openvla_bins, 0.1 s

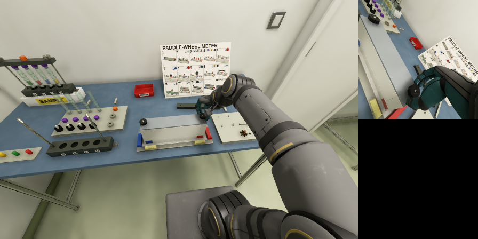R 97 -18 548, 0 69 73, -44 -65 62, 36, tips 13 15 104, 20 63 105, 6 64 105. Base. Head -7 47. Camera 529, 0 -68 -73

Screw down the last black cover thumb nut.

128 128 128 128 99 98 114 128 128 128 128 128 128 128 128 128 128 128 128 128 128
